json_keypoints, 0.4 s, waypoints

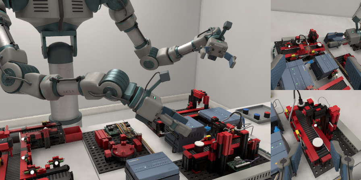R 550 238 124, 41 75 -51, 88 -48 1, 50. L 397 484 258, 76 -58 -29, -51 -81 29, 96. Camera 1045 -137 417, -87 40 -30, 42 91 0
{"right": {"points": [500.0, 147.4, 185.5, 519.1, 254.3, 123.7, 580.2, 220.9, 124.1]}, "left": {"points": [305.5, 553.6, 292.4, 367.5, 437.0, 274.5, 426.3, 531.2, 240.8]}}

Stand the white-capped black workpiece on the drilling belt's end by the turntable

{"right": {"points": [503.9, 156.7, 174.9, 524.4, 263.2, 112.7, 585.0, 228.9, 113.1]}, "left": {"points": [305.6, 553.2, 292.7, 367.6, 436.6, 274.7, 426.5, 530.8, 241.2]}}
